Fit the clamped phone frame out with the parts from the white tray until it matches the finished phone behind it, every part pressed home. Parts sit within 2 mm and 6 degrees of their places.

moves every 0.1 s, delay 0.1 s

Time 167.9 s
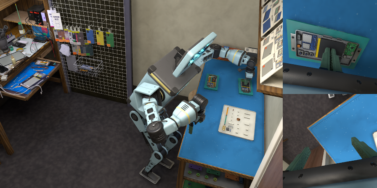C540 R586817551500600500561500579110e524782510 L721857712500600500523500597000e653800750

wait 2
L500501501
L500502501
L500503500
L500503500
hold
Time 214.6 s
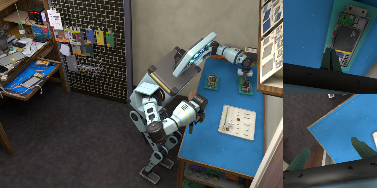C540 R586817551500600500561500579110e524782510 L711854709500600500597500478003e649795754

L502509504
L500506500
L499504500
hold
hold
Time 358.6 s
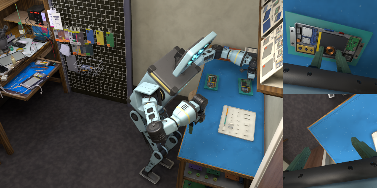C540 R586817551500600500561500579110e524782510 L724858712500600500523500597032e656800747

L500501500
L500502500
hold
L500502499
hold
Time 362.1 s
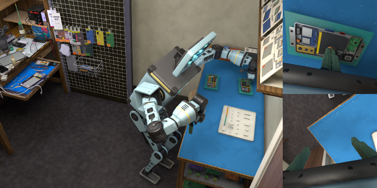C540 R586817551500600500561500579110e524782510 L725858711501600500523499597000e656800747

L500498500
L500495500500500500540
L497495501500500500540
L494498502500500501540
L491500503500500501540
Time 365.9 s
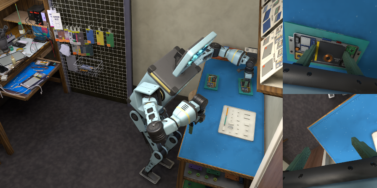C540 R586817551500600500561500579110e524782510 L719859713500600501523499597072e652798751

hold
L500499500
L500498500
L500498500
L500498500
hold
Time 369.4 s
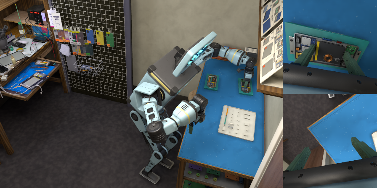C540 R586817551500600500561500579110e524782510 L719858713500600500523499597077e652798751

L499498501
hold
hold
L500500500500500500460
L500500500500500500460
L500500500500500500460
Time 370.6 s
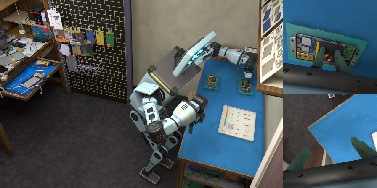C540 R586817551500600500561500579110e524782510 L719858713500600500523499597027e652797751

L499502500
L499502500
L500502500
hold
hold
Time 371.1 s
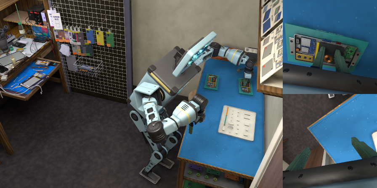C540 R586817551500600500561500579110e524782510 L718859713500600500523500597027e652797751

hold
L500502500
L500505500
L500508500
L500510500
L500512500
L500513500
L500514500
hold
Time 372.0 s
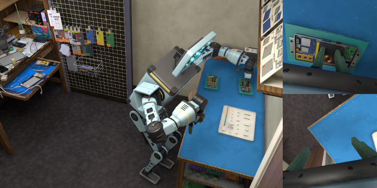C540 R586817550500600500561500579110e524782510 L718859713501600500523500597026e652797751

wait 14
L500515500
hold
L500514500
hold
hold
hold
hold
L500515500
hold
hold
L500514500
hold
hold
L500511500
L500507499
L500499499
L499490497500500500494
L496480492500502500500
L492477485500505500500
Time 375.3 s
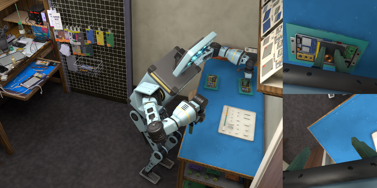C540 R586817551500600500561500579110e524782510 L718857713500600500523500597020e652797751

L487485477500510500500
L483494471500515500500
L480498469500517500500
L479498469500517501500
L479498469500517501500
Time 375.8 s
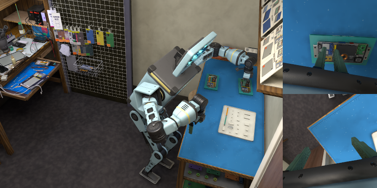C540 R586817551500600500561500579110e524782510 L711850700501600500542500591020e653797751

L480499468500517500500
L481500469500516500500
L482500468500516501500
L481498468500517501500
L479497467500517500500
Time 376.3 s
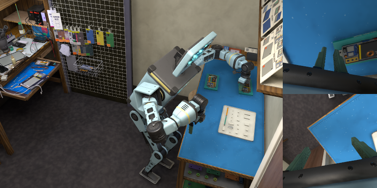C540 R586817551500600500561500579110e524782510 L701849683500600500568500573020e657800746

L479497468499517500500e511504485
L480498469499517501500
L481498469500516501500
L481499467500517500500
L482499467500517500500
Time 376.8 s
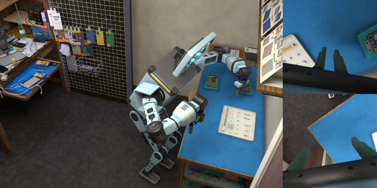C540 R586817551500600500561500579110e524782510 L690848666499600500588500548020e663803737

L483499468500516500500
L482500468500516500500
L481500467500517500500
L481499467500517501500
L482499468500517501500e509502471
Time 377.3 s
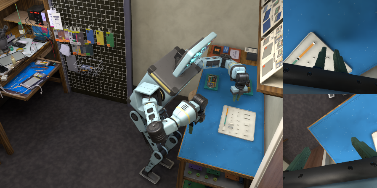C540 R586817551500600500561500579110e524782510 L680848648500600500598500519020e670808722

L482499469499517500500
L482498469499516500500
L481498469500516500500
L481498468500517500500e506493467
L480500468500517500500
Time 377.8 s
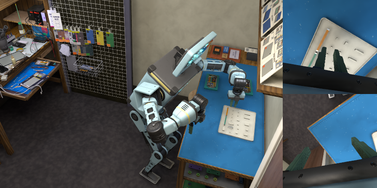C540 R586817551500600500561500579110e524782510 L671846631500600500599501488020e674810705

L480502468500515500500
L481508469500510500500
L483512470500505500500
L483514471e497505471
L482513473
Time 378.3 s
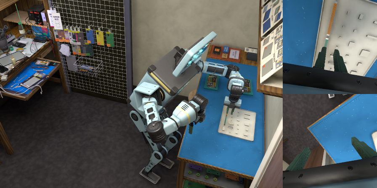C540 R586817551500600500561500579110e524782510 L661849614500600501594501466020e675810687

L486515480499500500500
L491517488
L496514495
L499509498
hold
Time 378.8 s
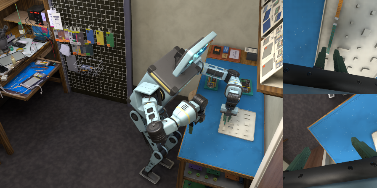C540 R586817551500600500561500579110e524782510 L655857604500600500594501465020e673814678

hold
L500500501
hold
L500501500500500500496
L499503500
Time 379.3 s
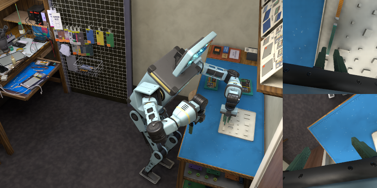C540 R586817551500600500561500579110e524782510 L655858604500600500594500465020e673814678

L498505501500501500500
L498505501
L499505501
L499506500
L499505500
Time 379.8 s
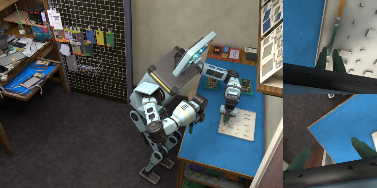C540 R586817551500600500561500579110e524782510 L654860605500600500593500465016e673815679

L499504500
hold
L500501501
hold
hold
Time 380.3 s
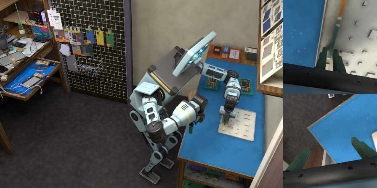C540 R586817551500600500561500579110e524782510 L653862605500600500593500465016e673816679

hold
hold
L500499499
hold
L501499499
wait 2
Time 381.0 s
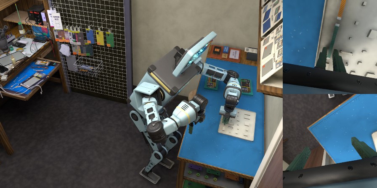C540 R586817551500600500561500579110e524782510 L654862605500600500594500465016e673816679

hold
L500500500500500500497
L500500500500500500508
L500500500500500500497
hold
L500500500500500500497
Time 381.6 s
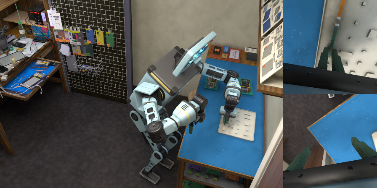C540 R586817551500600500561500579110e524782510 L654862605500600500594500465011e673816679

hold
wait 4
L499496500
L499491501
L500482502
L503476505
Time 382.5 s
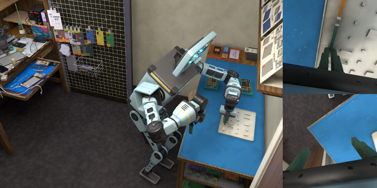C540 R586817551500600500561500579110e524782510 L654860605500600500593500464008e673815679

L511480520
L520488536500499500500
L526496543500498500500e505492547
L528500542500498500500
L528502540500498500500
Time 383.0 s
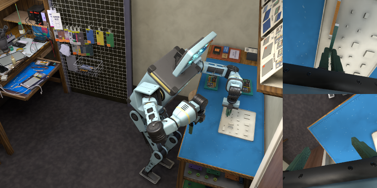C540 R586817551500600500561500579110e524782510 L661852618500600500594500466008e675811692

L527501539500498500500
L527500539501498500500
L527499539
L527499540500498500500
L527498542
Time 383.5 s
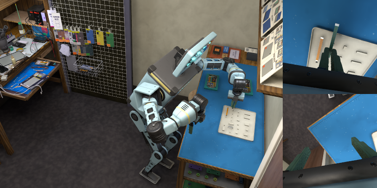C540 R586817551500600500561500579110e524782510 L675852639500600500595500469008e672808715

L525499543501498499500
L525501542501498499500e485488535
L525502541500498500500
L525501541500498500500
L524501541500498500500
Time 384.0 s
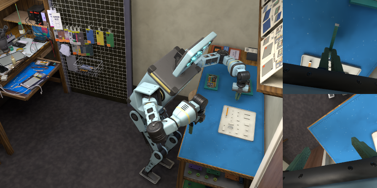C540 R586817551500600500561500579110e524782510 L689852662500600500596500473008e664803735

L524500542500498500500
L524501542500498500500
L525500542
L526499542500498499500
L526498542
